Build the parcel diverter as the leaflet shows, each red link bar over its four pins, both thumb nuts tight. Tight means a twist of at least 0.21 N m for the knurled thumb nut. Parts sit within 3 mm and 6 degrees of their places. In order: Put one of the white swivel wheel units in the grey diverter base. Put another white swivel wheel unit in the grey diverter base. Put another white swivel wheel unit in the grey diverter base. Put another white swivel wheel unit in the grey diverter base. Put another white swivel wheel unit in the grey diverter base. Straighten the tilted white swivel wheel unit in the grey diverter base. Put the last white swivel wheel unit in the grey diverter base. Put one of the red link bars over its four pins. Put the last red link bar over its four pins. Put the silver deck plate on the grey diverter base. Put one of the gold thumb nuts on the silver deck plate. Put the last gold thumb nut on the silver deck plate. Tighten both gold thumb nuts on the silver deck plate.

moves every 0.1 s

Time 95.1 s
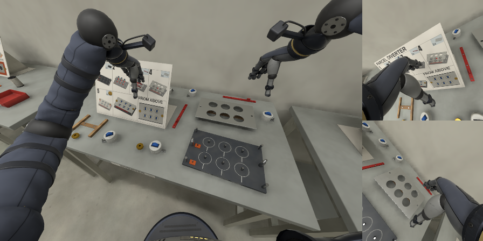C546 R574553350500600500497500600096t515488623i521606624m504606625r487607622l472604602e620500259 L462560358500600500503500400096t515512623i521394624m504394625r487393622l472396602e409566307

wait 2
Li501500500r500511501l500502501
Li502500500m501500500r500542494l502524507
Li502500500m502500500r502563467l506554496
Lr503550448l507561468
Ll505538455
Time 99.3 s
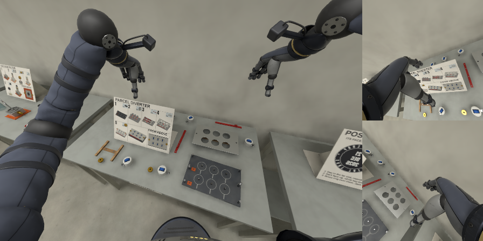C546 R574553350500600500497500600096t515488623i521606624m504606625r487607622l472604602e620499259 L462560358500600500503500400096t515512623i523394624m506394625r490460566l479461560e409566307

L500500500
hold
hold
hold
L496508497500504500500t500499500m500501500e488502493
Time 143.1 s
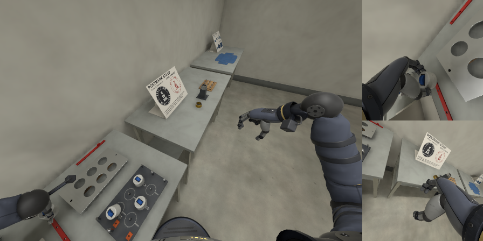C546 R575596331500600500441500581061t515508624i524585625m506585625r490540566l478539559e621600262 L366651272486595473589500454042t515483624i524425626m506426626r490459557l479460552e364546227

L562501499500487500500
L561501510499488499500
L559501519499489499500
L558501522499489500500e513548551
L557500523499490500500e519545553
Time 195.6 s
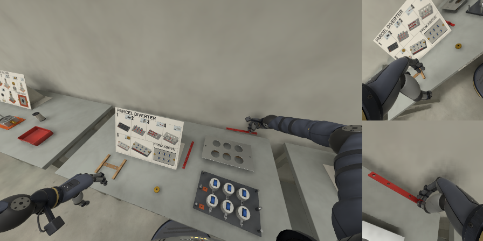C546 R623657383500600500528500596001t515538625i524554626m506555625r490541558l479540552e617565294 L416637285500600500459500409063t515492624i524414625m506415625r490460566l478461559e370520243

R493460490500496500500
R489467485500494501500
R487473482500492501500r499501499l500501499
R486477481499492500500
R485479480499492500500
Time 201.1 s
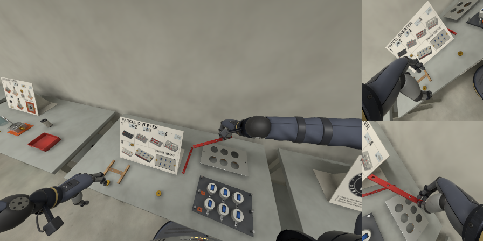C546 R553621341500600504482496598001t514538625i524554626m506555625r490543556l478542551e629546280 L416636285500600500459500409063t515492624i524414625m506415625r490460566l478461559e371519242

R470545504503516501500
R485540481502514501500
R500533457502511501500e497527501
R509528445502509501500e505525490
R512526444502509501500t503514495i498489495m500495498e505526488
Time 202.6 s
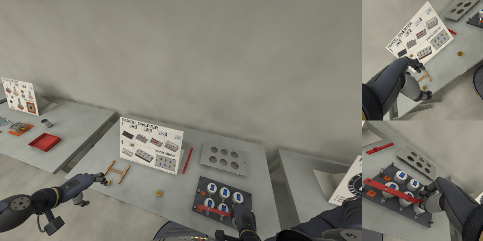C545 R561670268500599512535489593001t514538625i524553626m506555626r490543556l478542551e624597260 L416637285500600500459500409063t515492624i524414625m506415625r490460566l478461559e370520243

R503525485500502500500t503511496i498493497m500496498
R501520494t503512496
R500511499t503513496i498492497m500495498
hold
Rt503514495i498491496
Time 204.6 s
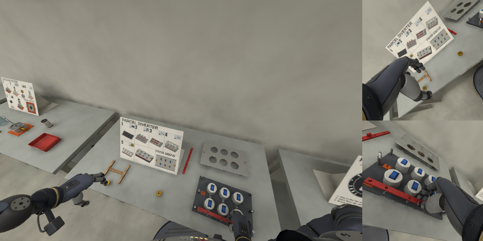C546 R561686266497599513542490590001t515538624i524553625m507555625r490543556l478542551e620604256 L416637285500600500459500409063t515492624i524414625m506415625r490460566l478461559e370520243

R500503500
hold
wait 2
Rt502507498i499495498m500497499
Rt499500500i500499500m500499500
Rt500499500i500502500m500502500
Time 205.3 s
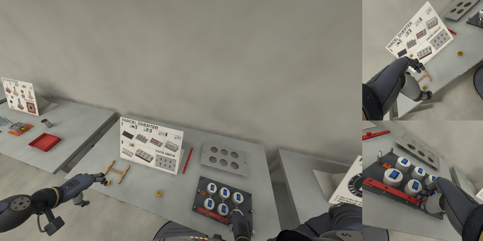C546 R561687266497599513542490590002t514537625i524554625m507556626r490543556l478542551e619604257 L416637285500600500459500409063t515492624i524414625m506415625r490460566l478461559e370520243

Rt500498500i500503500m500503500
Rt501497500i500504500m500504500
Rt501495500i500506500m500505500r500499502l500499501
Rt501497500m500503500r500498506l501497503
Rr500499504l500499504
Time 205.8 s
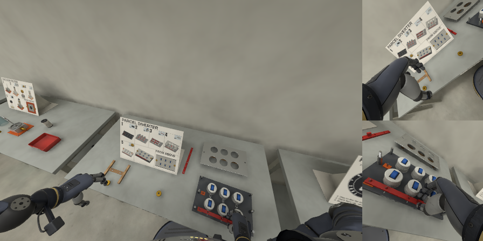C546 R561687266496599513542490590013t515532625i524561625m507561625r490541559l478540553e620604257 L416637285500600500459500409063t515492624i524414625m506415625r490460566l478461559e370520243

Rr500498504l500499503
Rm499501500r500499505l501499505
R500495500
R500487500r500501503l501500504
R500481500r500500502
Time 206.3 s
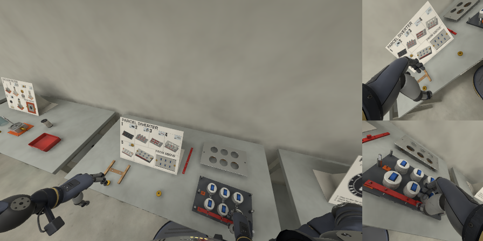C546 R561683266497599513542490590014t515532625i524561625m506562625r490540565l479539559e620603257 L416637285500600500459500409063t515492624i524414625m506415625r490460566l478461559e370520243

R500477500r500500501l500500501
R495480508500494500500
R486488521500485500500e503489515
R478495533500477499500t500499500i500501500e500488524
R472498543501472499500e499486528
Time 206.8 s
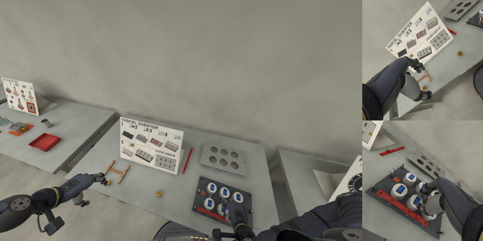C546 R554676277494599512518490598015t515532625i524562625m506562625r490540566l479539560e623597263 L416637285500600500459500409063t515492624i524414625m506415625r490460566l478461559e370520243

R469499548501468499500e499482529
R468499549501466499500e498480531
R468499549501466500500t500499500i500501500m501501500e495479532
R468498549502466500500e492478533
R468497550503466500500m500501500e486478536
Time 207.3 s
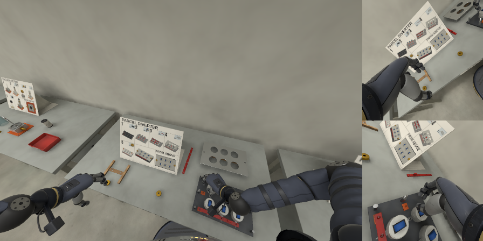C546 R536675304490599510455487588017t515531625i524563625m507563625r490540566l479539560e620587280 L416637285500600500459500409063t515492624i524414625m506415625r490460566l478461559e370520243

R468498550503466500500m500501500e482478538
R468498550502466501500t500499500i500501500m500501500e476480538
R468499549503467501500e471482537
R471502544503470501500e469492530
R477508536503475500500
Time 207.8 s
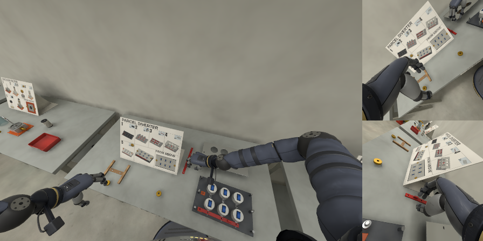C546 R520675329484598507413483546019t515530625i524564625m506564625r490540566l479539560e607578300 L416637285500600500459500409063t515492624i524414625m506415625r490460566l478461559e371520242

R484514525502483500500
R492517512501492500500
R498514503
R501506500500500501500
hold
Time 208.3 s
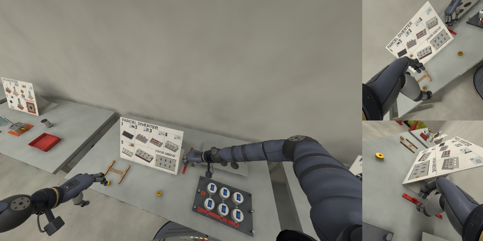C546 R516682334483598506408482535019t515530625i524564625m506564625r490540566l479539560e600584301 L416637285500600500459500409063t515492624i524414625m506415625r490460566l478461559e370520243

hold
hold
R495505502
R491511503
R490513503
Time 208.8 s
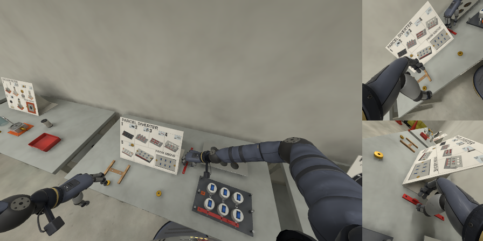C546 R514684335483598506408482535019t515529625i524564625m506564625r490540566l479539560e598587301 L416637285500600500459500409063t515492624i524414625m506415625r490460566l478461559e370520243

R491512504
R493512503
R496511502
R498511500
R498510500
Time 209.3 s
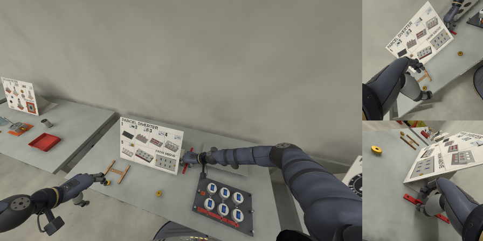C546 R511691337483598506408482535019t515529625i524564625m506564625r490540566l479539560e593593300 L416637285500600500459500409063t515492624i524414625m506415625r490460566l478461559e370520243

hold
hold
R500500500
Rt500507500i500495500m500495500
hold
R500500500t500507500i500494500m500494500
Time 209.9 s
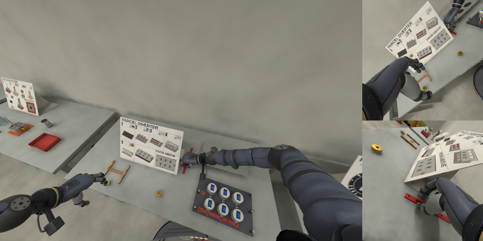C546 R511692337483598506408482535011t515534625i524560626m506560626r490540566l479539560e593595299 L416637285500600500459500409063t515492624i524414625m506415625r490460566l478461559e370520243

Rt500506500i499494500m500494500
Rt500506500i499494500m500494500
Rt500503500i500494500m500497500
Rt501507498i500497499m500498499
Rt501513495i499496497m499496497r500500498l500500498
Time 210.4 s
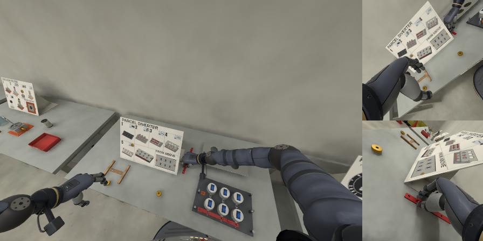C546 R511692337483598506408482535003t515538626i525555627m507556626r490540566l479539560e593595300 L416637285500600500459500409063t515492624i524414625m506415625r490460566l478461559e370520243

Rt502518493i498494496m499493496r500500497l501500497
Ri498493497r500500497
R502496500t502515494i498492497r500500497l501501497
R505489498r500500497
R509482497r500500497l500500498
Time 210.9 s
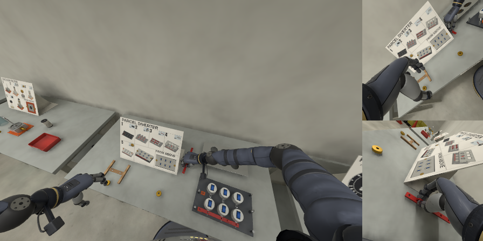C546 R512690336483598506408482535001t515540624i524556625m506556626r490540561l479540555e594593300 L416637285500600500459500409063t515492624i524414625m506415625r490460566l478461559e370520243

R513477495r500500497l500500498
R514477495
R512481495500499500500r500501497l500501498
R507488497
R503495499
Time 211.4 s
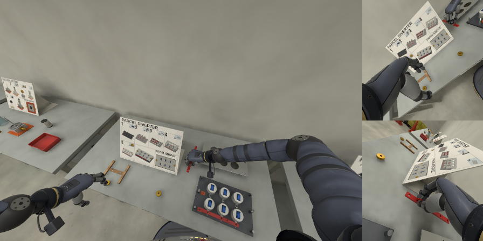C546 R518680334483598507408481535001t515540624i524556625m506556626r490541557l479540552e602583301 L416637285500600500459500409063t515492624i524414625m506415625r490460566l478461559e370520243

Rr500501499l500501499
hold
hold
R501490499r499501499
R503480497500497499500
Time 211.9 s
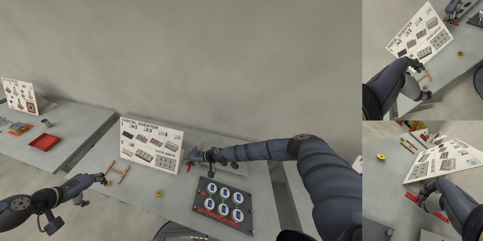C546 R518678334483598506408482535001t515540624i524556625m506556626r490542556l478541551e603581301 L416637285500600500459500409063t515492624i524414625m506415625r490460566l478461559e370520243

R510476491501491499500
R518478483501484498500
R523487478501480498500
R526496476501477498500
R528500474501476498500
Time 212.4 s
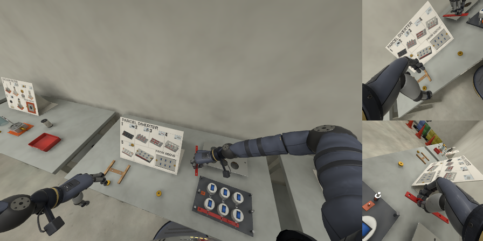C546 R526669326484599504402484510001t515540624i524556625m506556626r490542556l478541551e610570300 L416637285500600500459500409063t515492624i524414625m506415625r490460566l478461559e371520243

R527500475501476498500e514496489
R526500475500475498500
R526500474500475498500
R527501475500476499500t501515495m500492496r500501500
R527501475500476499500e508499492
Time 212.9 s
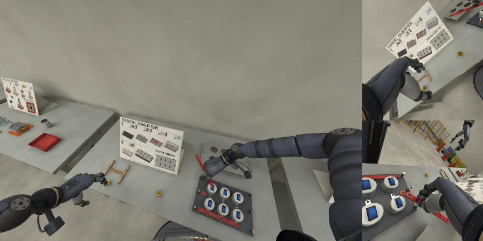C546 R541669311487599499407487464001t515540624i524556625m506556626r490542556l478541551e616568295 L416637285500600500459500409063t515492624i524414625m506415625r490460566l478461559e370520243

R527500475500476499500e508502491
R527500475500476499500e507499493
R526501475500475499500e506502493
R526500475500475500500e506503492
R527501475499476500500e506500493
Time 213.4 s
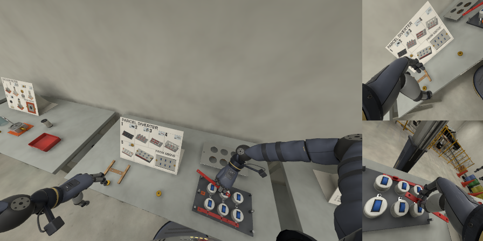C546 R557669296489599494437488424001t515539625i524555625m507556625r490543556l478541551e621569290 L416637285500600500459500409063t515492624i524414625m506415625r490460566l478461559e370520243

R526502476499477500500e506505491
R522510479499479500500e502508495
R518518483499483500500
R510519490500490500500
R503516496
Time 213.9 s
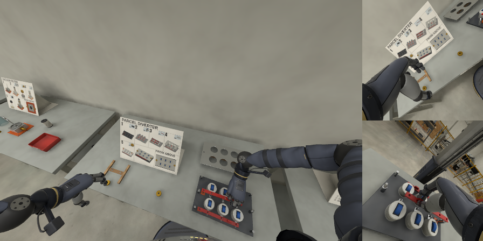C546 R568676285492599490466487407001t515539625i524555625m507556625r490543556l478541551e621572288 L416637285500600500459500409063t515492624i524414625m506415625r490460566l478461559e370520243

R501510500
R500503500500500500500
hold
hold
R501505500501500500500
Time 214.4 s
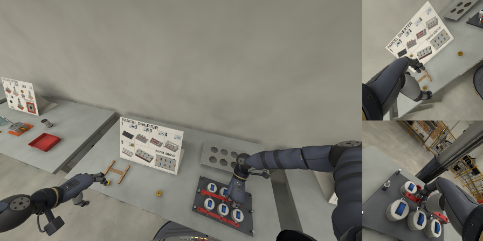C546 R568678285492599490466487407001t515539625i524555625m507556625r490543556l478541551e620574289 L416637285500600500459500409063t515492624i524414625m506415625r490460566l478461559e370520243

R501510500503501500500
R501511499504501500500i499494498
R501510498503501500500
R501506498
R500502500501500500500
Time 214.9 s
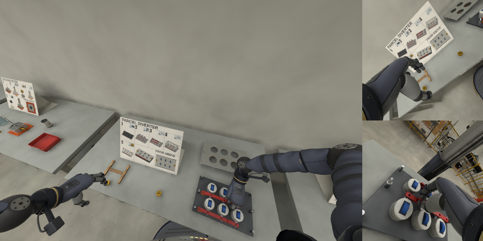C546 R569683285492600494465492407001t515540625i524556625m507556625r490543556l478541551e620576288 L416637285500600500459500409063t515492624i524414625m506415625r490460566l478461559e370520243

R500500501
hold
R500500500
R500502500
R499504500
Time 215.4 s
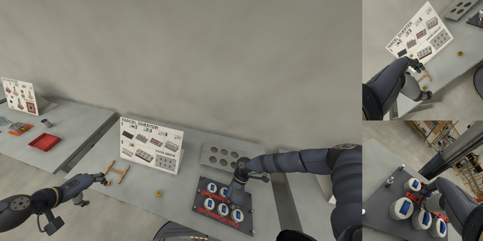C546 R569684285492600495465492407001t515540625i524556625m507556625r490543556l478541551e620576288 L416637285500600500459500409063t515492624i524414625m506415625r490460566l478461559e370520243

R499505500500499499500
R499505500
R500505500500500500500
R500505500
hold
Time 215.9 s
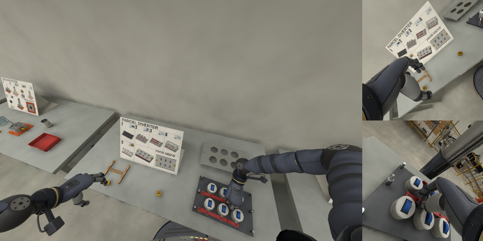C546 R569687285493600495465493406001t515540625i524556625m507556625r490543556l478541551e618578289 L416637285500600500459500409063t515492624i524414625m506415625r490460566l478461559e370520243

hold
hold
Rt501508498i499497499m499496498
Rt499500500i500499500m500499500
Rt500499500i500502500m500502500
Rt500498500i500503500m500503500
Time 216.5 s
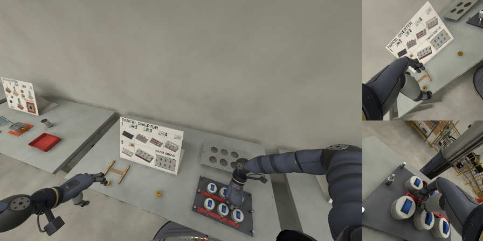C546 R569687285493600495465493406003t515538625i524556626m507556626r490543556l478541551e618578289 L416637285500600500459500409063t515492624i524414625m506415625r490460566l478461559e370520243

Rt500497500i500504500m500504500
Rt500494500i500505500m500505500r500499502l500499501
Rt500495499i500502500m500503500r500498504l500499504
Rt500497499r500499503l500499503
Rm499500500r500499506l501498503
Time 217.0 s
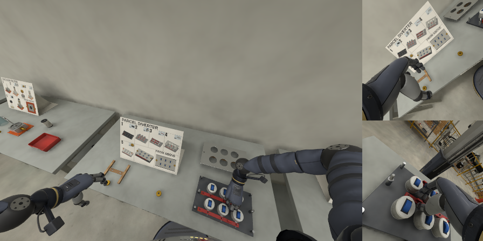C546 R569687285493600495465493406014t515532624i524561625m507562626r490541560l478540554e618578289 L416637285500600500459500409063t515492624i524414625m506415625r490460566l478461559e370520243

Rl501498503
R500495500r500499505l501499503
R500486500r500500502
R500479499r500500502l501500502
R500475499e512487491
